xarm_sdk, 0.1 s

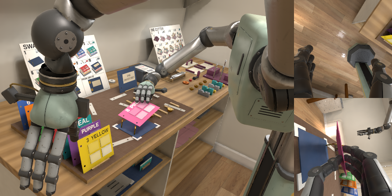R 421 -229 106, -2 100 -5, 12 5 99, 0, tips 0 -8 144, 23 7 146, 0 7 146, -23 6 146. L 494 402 269, 0 0 -100, 0 -100 0, 126, tips 0 76 145, 23 -74 147, 0 -74 147, -23 -74 147. Base. Camera 307 786 610, 9 -90 -43, -98 -16 14
right.set_servo_cartesian([420.6, -229.4, 105.7, 93.0, -7.1, -179.3])
right.set_gripper_position(0)
right.move_thumb(0.0, -8.4, 143.9)
right.move_index(23.0, 7.0, 146.0)
right.move_middle(0.0, 7.5, 146.4)
right.move_ring(-23.0, 6.2, 146.0)
left.set_servo_cartesian([494.1, 402.3, 269.3, 180.0, 0.1, 0.0])
left.set_gripper_position(850)
left.move_thumb(0.0, 75.7, 144.9)
left.move_index(23.0, -74.1, 146.5)
left.move_middle(0.0, -74.1, 146.5)
left.move_ring(-23.0, -74.1, 146.5)
base.move(0.0, 0.0, 0.0)

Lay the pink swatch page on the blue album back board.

right.set_servo_cartesian([421.3, -228.8, 101.0, 92.5, -7.4, -179.7])
right.move_thumb(0.0, 3.9, 138.0)
right.move_index(23.0, 0.4, 143.3)
right.move_middle(0.0, -0.5, 142.7)
right.move_ring(-23.0, -0.2, 143.1)
base.move(0.0, -0.1, 0.0)
